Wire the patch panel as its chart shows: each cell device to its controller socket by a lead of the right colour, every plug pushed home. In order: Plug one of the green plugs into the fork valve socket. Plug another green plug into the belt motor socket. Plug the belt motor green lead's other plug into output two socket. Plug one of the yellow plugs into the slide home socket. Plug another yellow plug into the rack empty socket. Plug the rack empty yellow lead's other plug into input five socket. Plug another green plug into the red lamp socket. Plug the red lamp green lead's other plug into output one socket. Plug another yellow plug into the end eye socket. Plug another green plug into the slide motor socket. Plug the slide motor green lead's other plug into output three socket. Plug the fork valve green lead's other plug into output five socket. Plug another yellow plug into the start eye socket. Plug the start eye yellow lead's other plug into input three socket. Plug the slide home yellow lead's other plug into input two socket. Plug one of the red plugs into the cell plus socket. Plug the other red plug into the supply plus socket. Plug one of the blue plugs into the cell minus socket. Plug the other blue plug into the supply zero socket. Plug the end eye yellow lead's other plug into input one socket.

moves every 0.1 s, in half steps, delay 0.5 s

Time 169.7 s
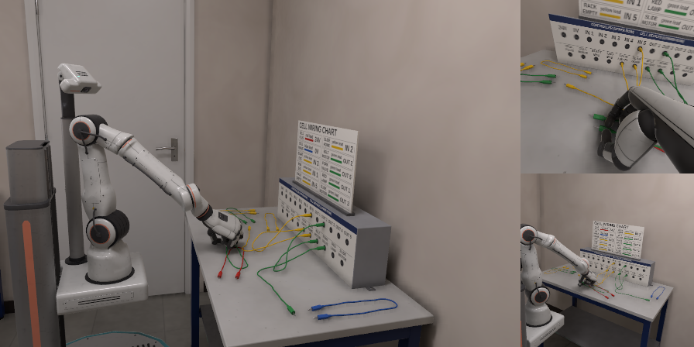C512 R472647595497591542600500508000t525552654i527577656m509563590r486559580l469559573e354538569

R512400489503512501500t502517492i503485491m500500501l501499501
R518396486505512502500t502519491i503483490r500500501
R519394485508508502500t503520489i503481488
R518398483510506502500t503521489i504480488
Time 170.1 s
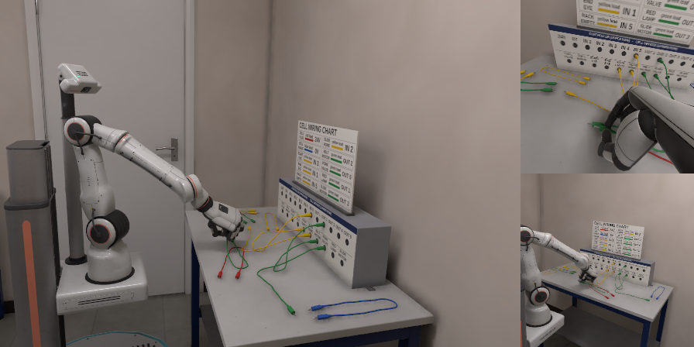C512 R473638594497590543600500506000t524552654i526577656m509565588r486561579l468560571e349539569

R520396482514504501500
R518398483517500502500
R518396483519498501500
R517396484522496499500
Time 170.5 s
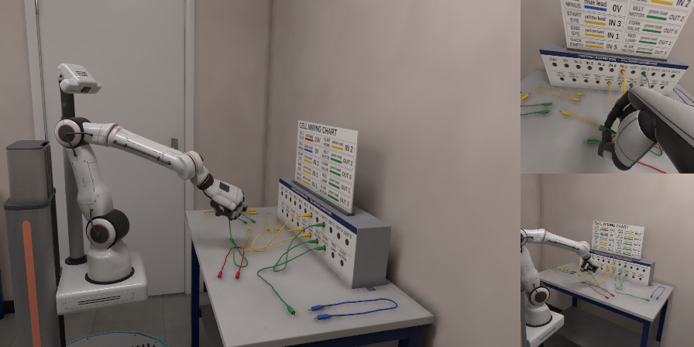C512 R476613592501588547600501496000t524552655i527577657m509565588r486561579l469559572e341541571

R513398486522496499500
R511396487522496499500
R510394490524494498500
R509396491525494500500
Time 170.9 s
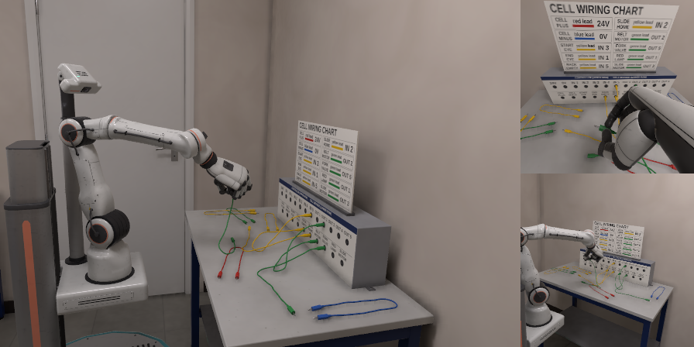C512 R480589589502582557600502494000t524552655i526577657m509565588r486561579l469559572e345540573

R507396492523496501500
R506396494522496499500
R504398495521498500500
R506396494519500501500
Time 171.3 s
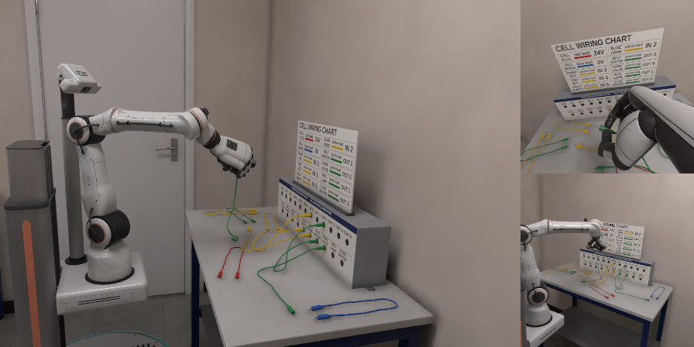C512 R482566587501572569600502498000t524552655i526577657m509565588r486561579l469559572e352538573

R506394494515504499500
R504394495513506500500
R501394502509510500500
R502398512506512499500
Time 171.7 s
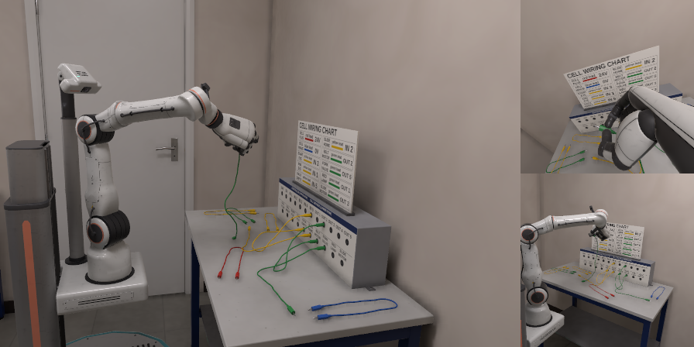C512 R483543586499561580600502500000t524552655i526577657m509565588r486561579l469559572e360537571

R502408538506514499500
R504432563506514499500
R503460587505514497500
R503488598505516497500
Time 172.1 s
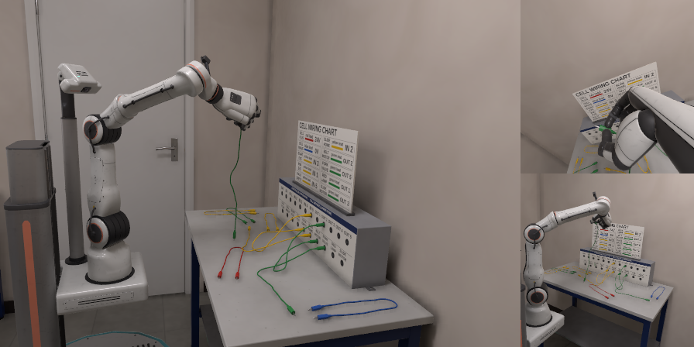C512 R484519585502554584600503495000t524552655i526577657m509565588r486561579l469559572e367537568

R504522584504516500500
R507552551504514498500
R509572509505514497500
R511580465505516497500
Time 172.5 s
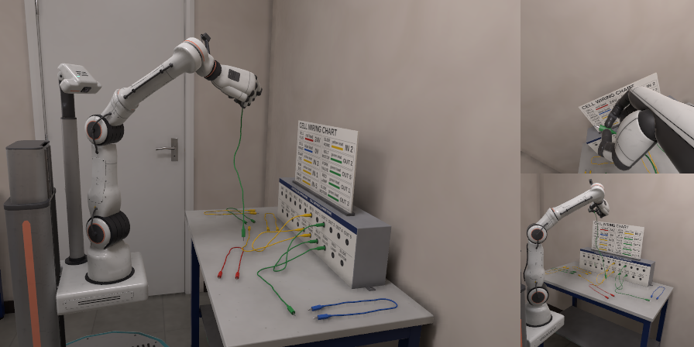C512 R486504598511551585599503486000t524552655i526577657m509565588r486561579l469559572e366537568

R512584437503518501500
R512582430501518502500
R514580429498518501500
R515578431496520502500
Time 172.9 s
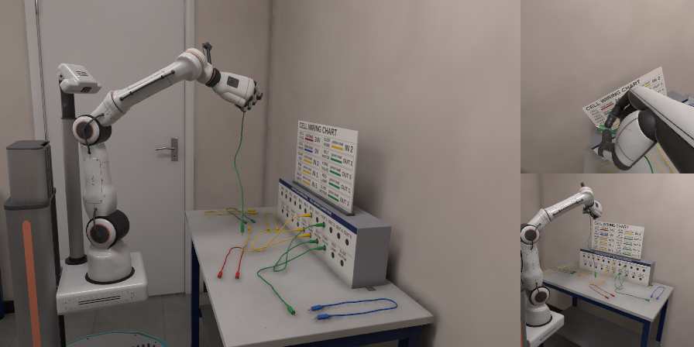C512 R488513610520548585597503476000t524552655i526577657m509565588r486561579l469559572e354538569

R520578431495522503500
R523576433496524505500
R526576434494524506500
R527576436492526506500
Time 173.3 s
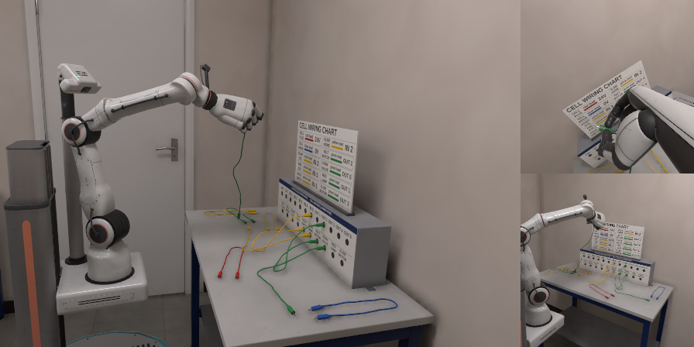C512 R491531595531546583593503464000t524552655i526577657m509565588r486561579l469559572e345540572

R529574439492528506500
R534576441492528506500
R536572444491528509500
R537572446491528509500
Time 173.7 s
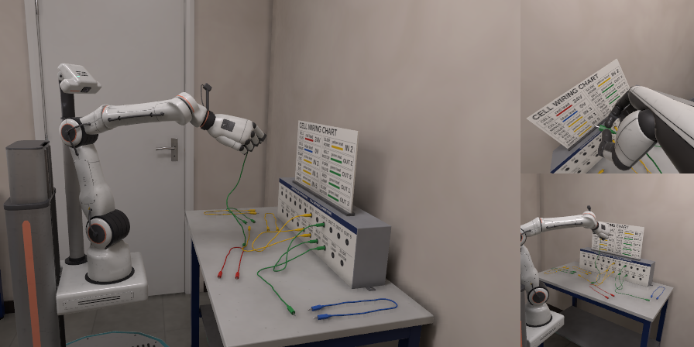C512 R496546581542549577586505450000t524552655i526577657m509565588r486561579l469559572e343540575

R536566453493526508500
R535560459495524507500
R533554464494522506500
R531548470494520506500
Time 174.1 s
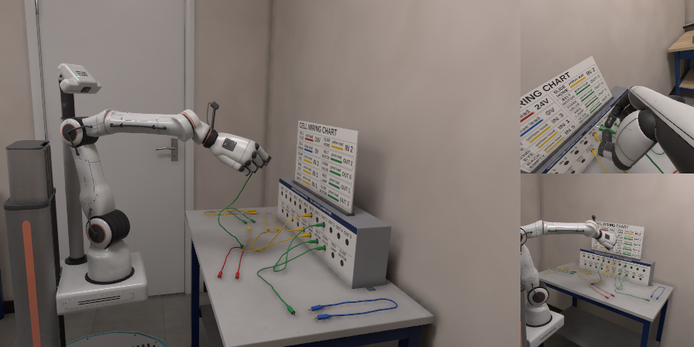C512 R505565565554555563573506432000t524552655i526577657m509565588r486561579l469559572e345540574

R529544473497518506500
R528542476498516505500
R529538478497516504500
R529538478496516505500
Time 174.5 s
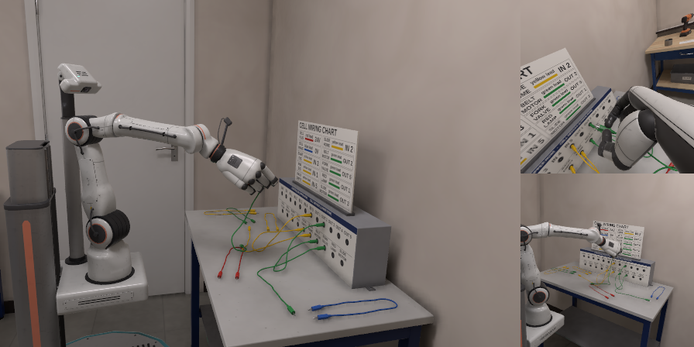C512 R513579555561561551560507420000t524552655i526577657m509565588r486561579l469559572e351538572

R530540479497514504500
R531540481497514504500
R531542481497514504500
R535546481498516505500
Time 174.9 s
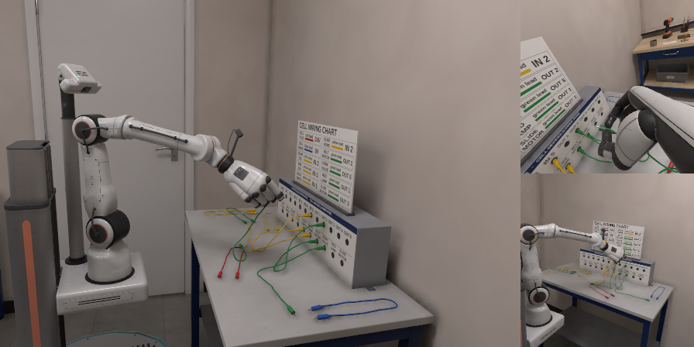C512 R518587550564563544551508414000t524552655i526577657m509565588r486561579l469559572e356537570

R545558483498514505500
R555572484498512505500
R559582487498508505500
R559586491497506504500
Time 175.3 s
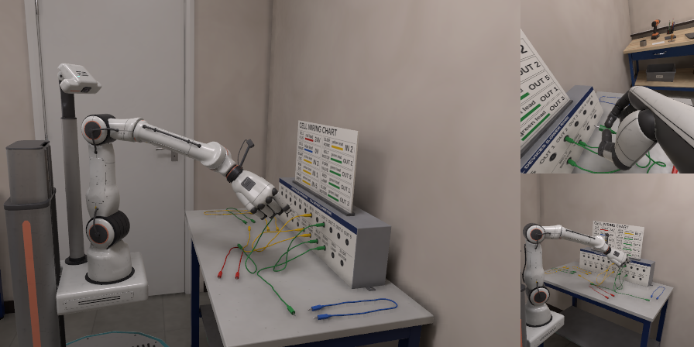C512 R526598544566567535540508409000t524552655i526577657m509565588r486561579l469559572e367537568

R558586498498504501500
R556580504
R551566507
R540548508
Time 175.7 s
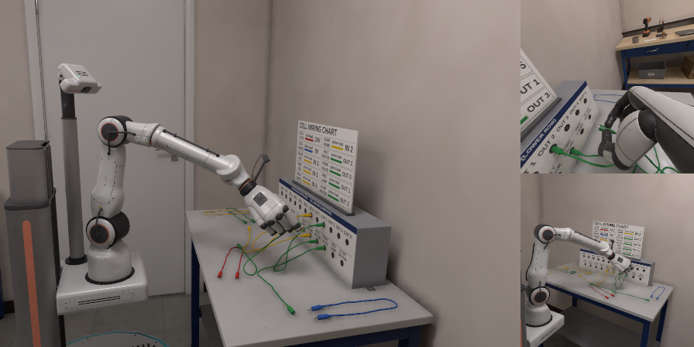C512 R537613540565570529532510406000t524552655i526577657m509565588r486561579l469559572e384538565

R526530506
R514514506
R508504502i504480486
R504502503t503517492i504483489r499500499
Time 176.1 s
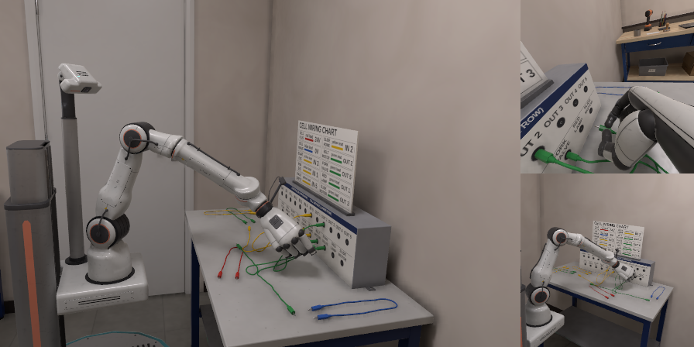C512 R550631541564571528530510405000t524552655i526577657m509565588r486561579l469559572e401543564

R501500502t502512494i503487492m500500498r499501498l500501499
Rt501509496i502490494m500500499
Rr500501499
Rm500500501l501499501
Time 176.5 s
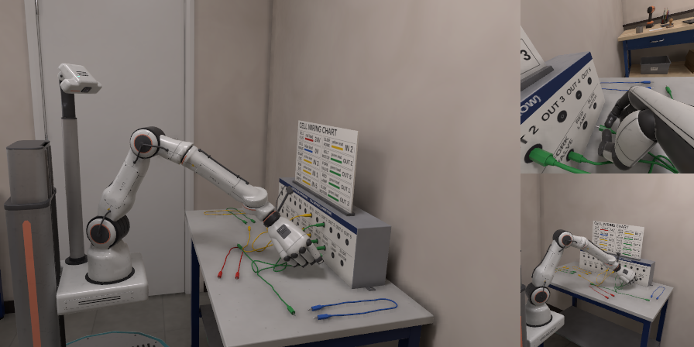C512 R554636542565571528530509405000t524553655i526577657m509565588r486561579l469559572e407546564

hold
hold
Rr500499501
R497498499
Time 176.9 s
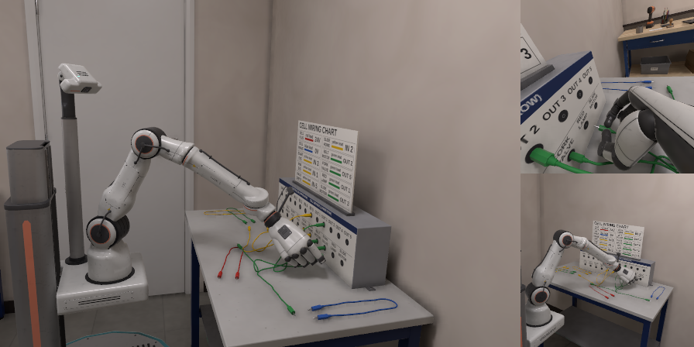C512 R555636542565571527530509405000t524552655i527577657m509565587r485562578l468560571e407546564

hold
R497496499
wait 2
R500496500497502511500
R503494501493504520500
R505494504493502524500t502511495i502489494m500499501
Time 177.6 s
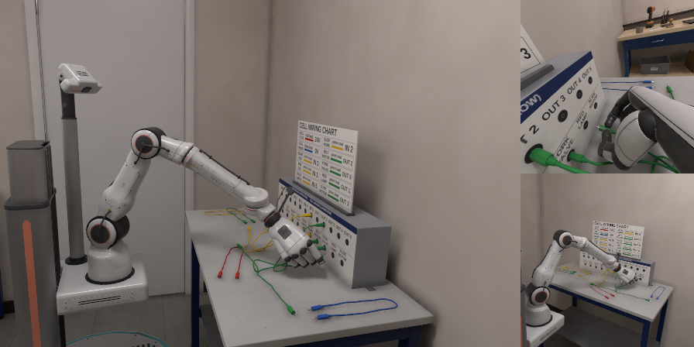C512 R555636542565571527530509405000t524552655i526577656m509565588r486561579l468559572e407546564

R504494503494502523500t502513494i502487493
R504492503493502522500t502515493i503485491
R504494503493502522500t502517492i503483490
R505494502494502519500t503519490i504482488
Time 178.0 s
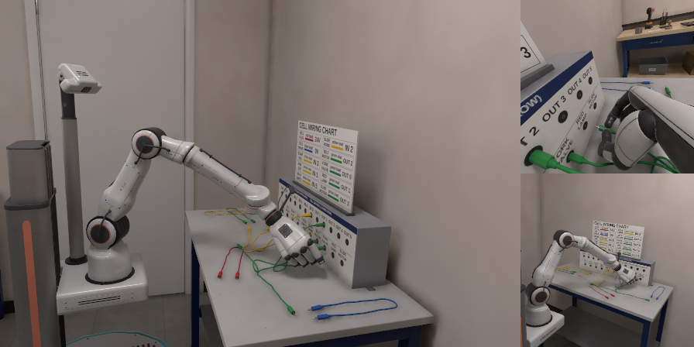C512 R555636541562575525528509405000t524552655i526577656m509565588r486561579l468559572e408546564

R505494502494502519500t503521488i502480486
R504494503496502518500
R504494503495502516500t503521489i504480487
R503496501496502514500
